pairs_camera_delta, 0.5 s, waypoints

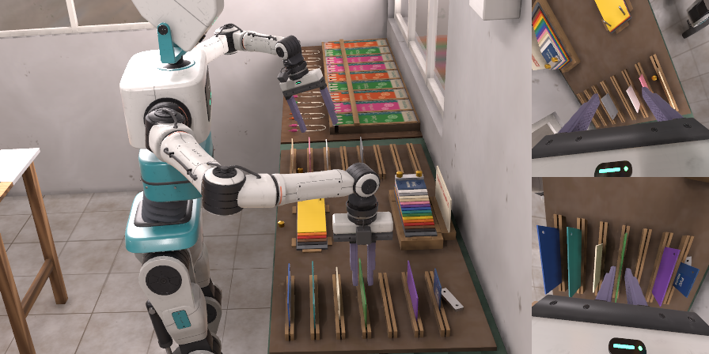R 223 235 1569, 7 88 46, 100 -4 -7, 22. L 166 -167 2139, 38 87 31, -85 19 50, 100. Base. Camera 1039, -7 -89 -46

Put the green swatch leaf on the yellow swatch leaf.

R: position x=+1 y=+9 z=+4 rotation rx=-0.1 ry=+0.0 rz=-0.2 grip=-22 | L: position x=+0 y=+0 z=+0 | base forward=+0 left=+0 turn_left=+0.0
